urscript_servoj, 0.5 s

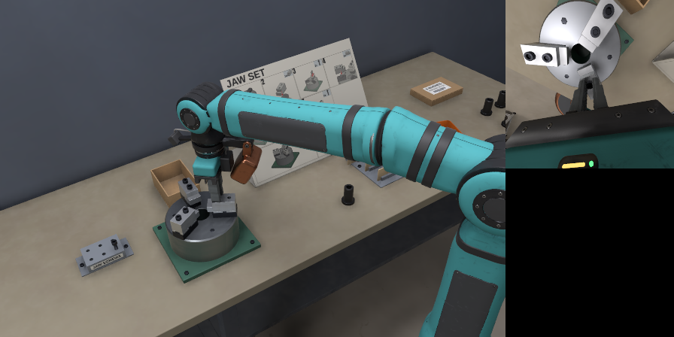R joints -10 -7 103 0 84 160, 579 90 145, 0 0 -100, 50 -87 0, 12. Camera -68 611 858, 56 -55 -62, -74 -67 -7
servoj([-0.1734, -0.1196, 1.8003, -0.0029, 1.4579, 2.7931])
rq_move(228)

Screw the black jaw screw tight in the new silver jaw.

servoj([-0.1744, -0.1193, 1.8002, -0.0032, 1.4594, 2.9290])
rq_move(193)
